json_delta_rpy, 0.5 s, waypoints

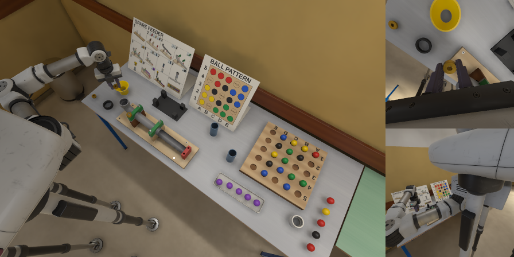R 653 123 930, 1 1 -100, 63 -78 0, 25. Base. Camera 176 -497 1770, 42 18 -89, 37 -93 -1

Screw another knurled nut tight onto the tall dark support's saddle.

{"arm": {"position": {"x": -42.9, "y": -146.3, "z": 20.5}, "rotation": {"roll": -0.4, "pitch": 0.3, "yaw": 34.8}, "grip": 0.00}, "base": {"forward": 0.0, "left": -0.3, "turn_left": 0.0}}
